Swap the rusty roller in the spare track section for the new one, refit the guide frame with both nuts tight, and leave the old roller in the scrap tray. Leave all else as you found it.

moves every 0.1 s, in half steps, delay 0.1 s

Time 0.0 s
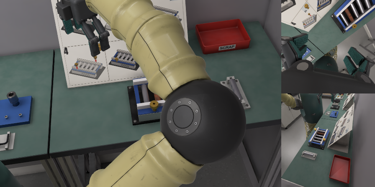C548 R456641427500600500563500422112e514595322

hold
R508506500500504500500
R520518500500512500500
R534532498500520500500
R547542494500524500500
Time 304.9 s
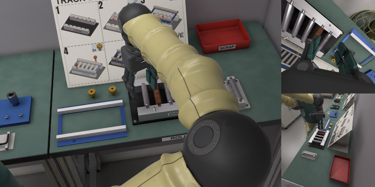C548 R490684426499600500408499461055e521600313

R538508519500534500500
R535514519501532499500
R528516517501524499500
R520514512500516500500
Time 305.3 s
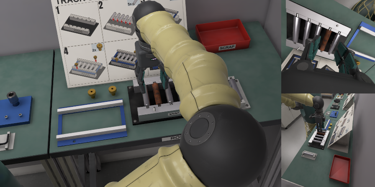C548 R498687430499600500401499484055e520600316

R510508504500510500500
hold
hold
hold
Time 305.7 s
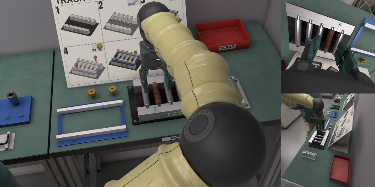C548 R499688431499600500401499488055e520600316

hold
R500504500500500500495
R499508499500500500484
R499514499
R499516501500500500490
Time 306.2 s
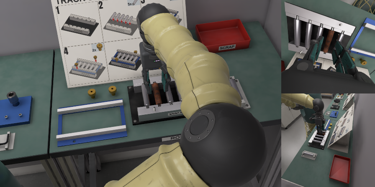C548 R499690431499600500401499488039e521601316

R500518503
R501516501500500500497
R501512499
R499508499
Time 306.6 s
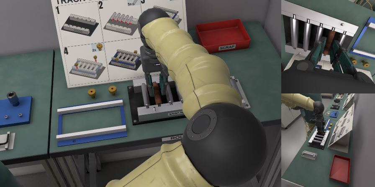C548 R499693431499600500401499488024e521602317

hold
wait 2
R499500499
R500502500
R499506501
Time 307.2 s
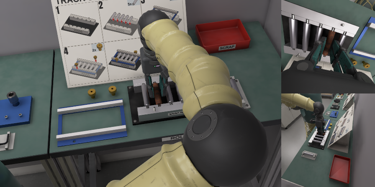C548 R499694431499600500401499488024e522602317

R500508503
R500510503
R499512501
R500512500
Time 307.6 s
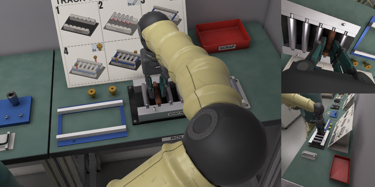C548 R499696431499600500401499488024e522603318

R500510500
R501510499
R501508499
R500506500
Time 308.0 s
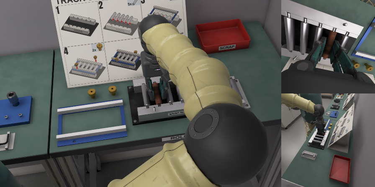C548 R499698431499600500401499488024e522604319

hold
hold
hold
R499500499500500500488
hold
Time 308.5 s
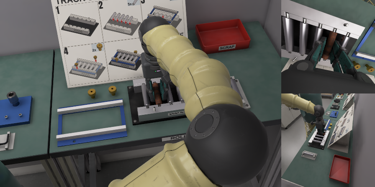C548 R499699431499600500401499488024e523604319

hold
hold
R501500501501500499491
R501500501501500499491
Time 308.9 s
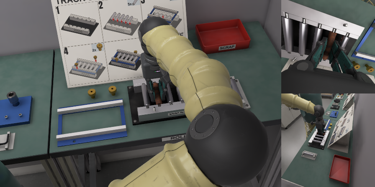C548 R499699431499600500401499488018e522604319

hold
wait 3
R501498501
R499492501
R499488501
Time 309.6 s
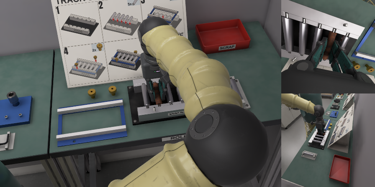C548 R499698431499600501401500488017e522604318

R499488501
R497488500
R497488500
R499488501
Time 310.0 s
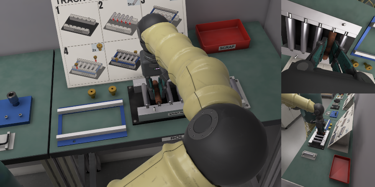C548 R499696431500600501401500488017e522603318

R500490500
R500490500
R499490499
hold
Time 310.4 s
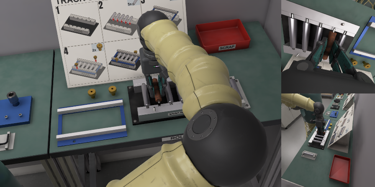C548 R499694431500600501401500488017e521602317

R499498501
hold
hold
R503484500
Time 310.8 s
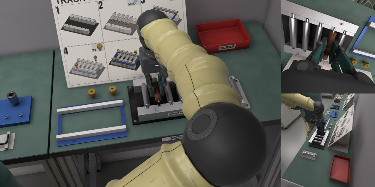C548 R499693431500600501401500488017e521602317

R507468502500498500500
R524462505500490500500
R544466508500480500500
R561478514499474501500
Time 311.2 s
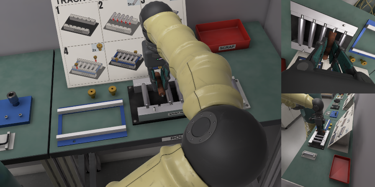C548 R504686432499600501402500480017e522602315

R566490520500474500500
R562496518501472499500
R555498514503468497500
R554498512503466497500
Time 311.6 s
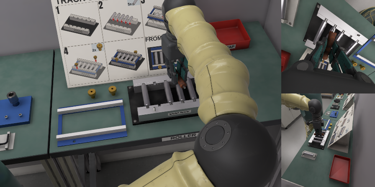C548 R518684436499600501409500459017e526609316

R553500515503466497500
R551500515501468499500
R548498515501468499500
R548496515503468497500
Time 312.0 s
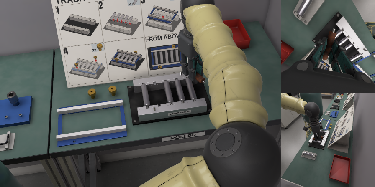C548 R529684439499600502423501437017e530615318

R548498515503468497500
R548498518503466500500
R546498522503466500500
R546500525503468497500
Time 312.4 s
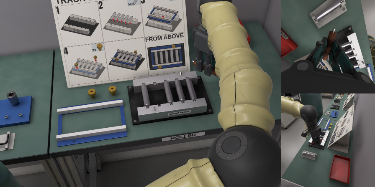C548 R540684443499600504441503419017e532620320

R545502529503468497500
R545500535504468499500
R543504539506468497500
R540504545507470496500
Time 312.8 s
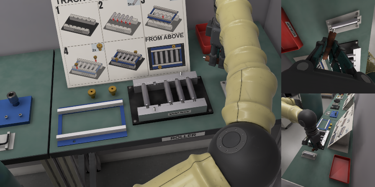C548 R551684450498600507463506407017e533626327

R539502552507470496500
R534500559507470496500
R530502563510472496500
R524502565510472496500
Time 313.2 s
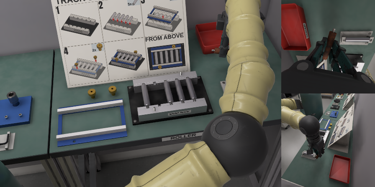C548 R559685463498599512486512402017e531633339

R523504567510472496500
R516508565507476496500
R507510562507480496500
R502512562506486497500
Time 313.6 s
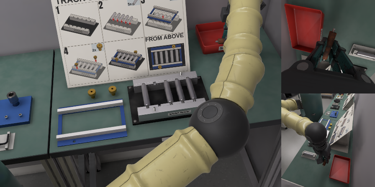C548 R563687477497599517505517402017e527639353

R499512565506492497500
R490516568503494497500
R486518563503496497500
R485516551503498497500
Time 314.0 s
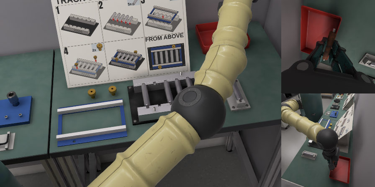C548 R561690491496598519511519402017e518646369

R488512534503498497500
R494504517
hold
hold
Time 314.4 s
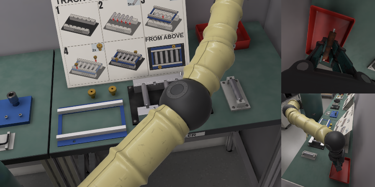C548 R560692495497598520512520403017e514648374

hold
R497504500
R497512503
R499522504
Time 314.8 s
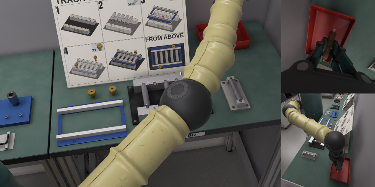C548 R560693495498598520512520403017e515648374

R498528507
R498530507
R500528506
R501522504
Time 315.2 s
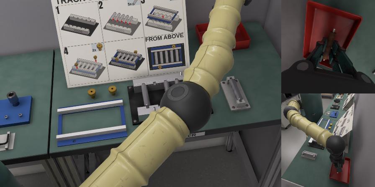C548 R560700497497598520512520403017e515652375

R500514503
R497506500
R499502499
hold
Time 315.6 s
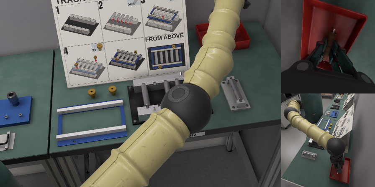C548 R560702497498598520512520403017e515652374

hold
hold
R500500500
R499502501
R499504501
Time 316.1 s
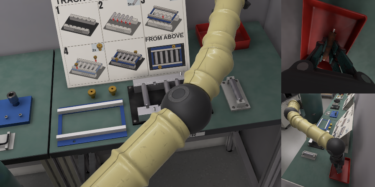C548 R560702497497598520512520403017e515653375

R499504501
R500504500
R500504500
R500506500
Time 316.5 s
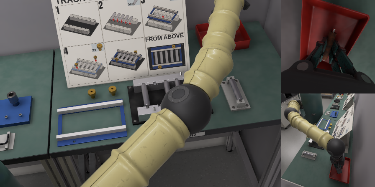C548 R560703497497598520512520403017e515653375

R500506500
R501506501
R500504503
R500498500
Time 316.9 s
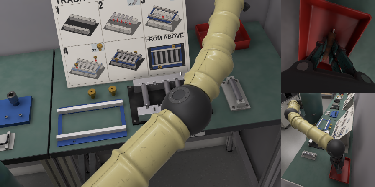C548 R560704498498598520512520403017e515654375

hold
hold
hold
hold
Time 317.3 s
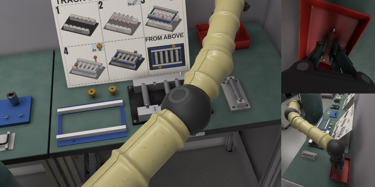C548 R560704498497598520512520403017e515654375

hold
R499500501500500500515
hold
R499500499500500500503
hold
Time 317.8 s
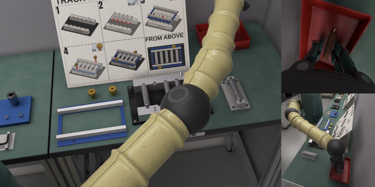C548 R560704498498598520512520403032e515654375

R500500500
hold
R500500500500500500507
R500498500
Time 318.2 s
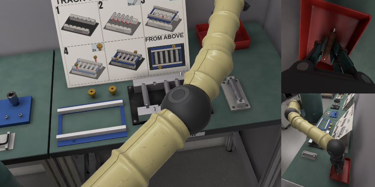C548 R560704498497598520512520403025e515654375

hold
hold
hold
hold
R500482497
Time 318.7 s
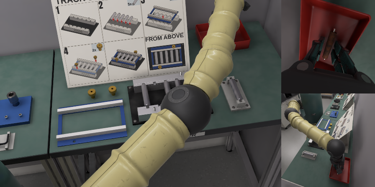C548 R560704498497598520512520403032e515654375

R500466494
R499454487500504500500
R498452477499508501504
R502452462497516503500
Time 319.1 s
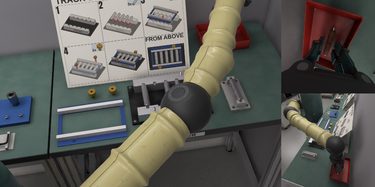C548 R560696496498598520510520403032e516648372

R502456448497524506507
R505466442496528507500
R507476441494530506500
R504486446496530504500
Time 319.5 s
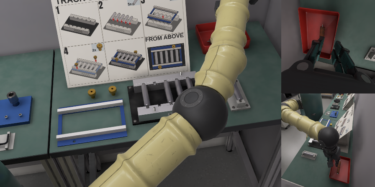C548 R561688484498598518491518402038e523641359

R502494451496532504500
R501498455494532506500
R499500459494532506503
R498500460494532503500
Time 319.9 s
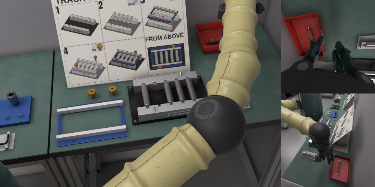C548 R561687474499599515467514407042e528636348

R501498460494532503500
R501496463496532504500
R499498465496532504500
R499498465494532503500
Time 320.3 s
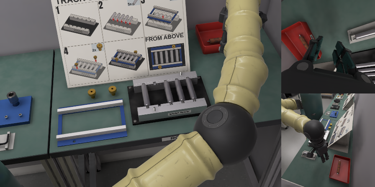C548 R561686465500599512444510418042e530633341

R499498465494532503503
R501498463496532504500
R499500462496532504503
R499500462494532503500
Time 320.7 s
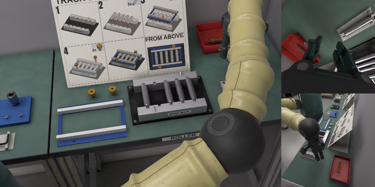C548 R561686457501600508425506434046e532629334

R499498462494530503500e502480473
R498498460496530504500
R499500459496532504500
R499504456496532501505
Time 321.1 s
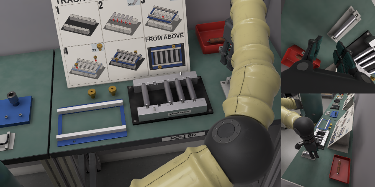C548 R561686448500600505411502454045e533626327

R498510455496532501500
R497516450496532501496
R495522452496532501500
R496518462496524501500
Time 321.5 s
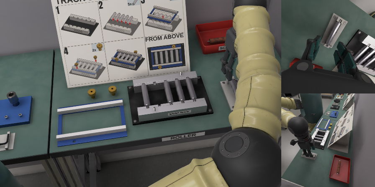C548 R560689437500600502403501477046e534623318

R498510477497516500500
R499504490
hold
hold
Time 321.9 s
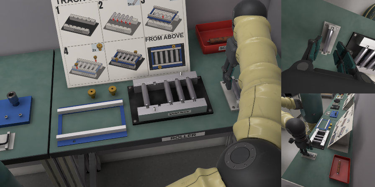C548 R560692433500600501401500487047e535623316

hold
hold
R499502499500502500503
R500506500500502500503
R500508500500500500491
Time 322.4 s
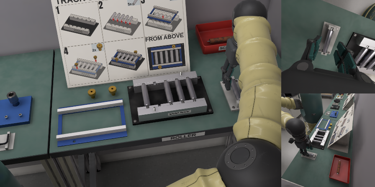C548 R560692433500600500401500488050e535623316

R500510500
R500510500
R499510501500500500496
R499510501
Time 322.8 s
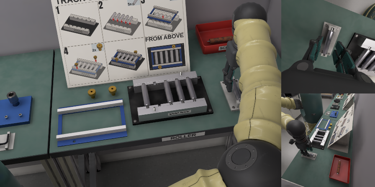C548 R560695433500600500401500488038e535624316

R497510500
R497510500500500500496
R500510500
R501510501
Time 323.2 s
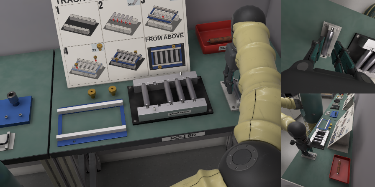C548 R560697433500600500401500488034e535625316

R501510501500500500497
R500510500
R500510500
R500510500
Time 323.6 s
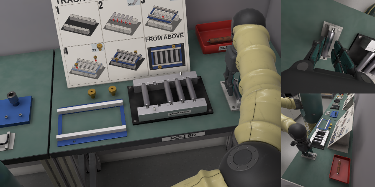C548 R560699433500600500401500488031e536626316

R500510500
R500508500
R499504501500500500503
R497500500500500500503
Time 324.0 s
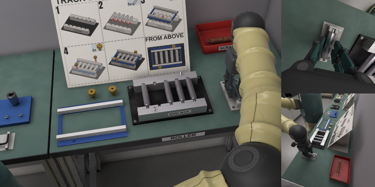C548 R560701433500600500401500488031e536626316

R499498499500500500503
R500498500500500500496
hold
hold
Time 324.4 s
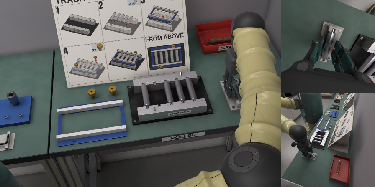C548 R560701433500600500401500488029e536626316

hold
R500498500500500500486
hold
R497500500
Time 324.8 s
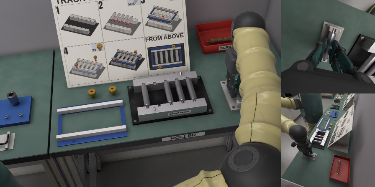C548 R561701433500600500401500488018e536626316

hold
R497500500500500500491
R497500500500500500491
R497500500500500500491
hold
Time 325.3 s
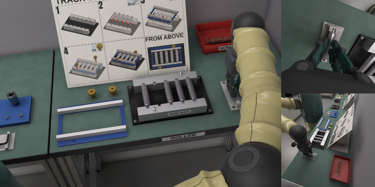C548 R561701433500600500401500488018e536626316

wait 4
R497498500
R497494500
R497488500
R499486501
R499486501
R500488500
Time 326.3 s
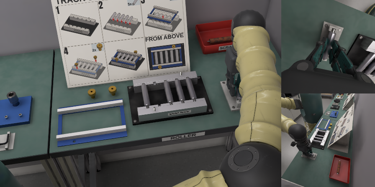C548 R560699433500600500401500488018e536625316

R499488499
R499488499
R500492500
hold
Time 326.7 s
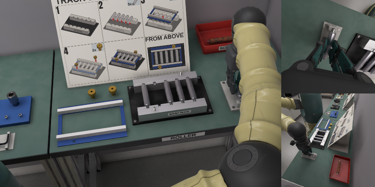C548 R560697433500600501401500488018e535625316

hold
hold
R499496501
R496484501
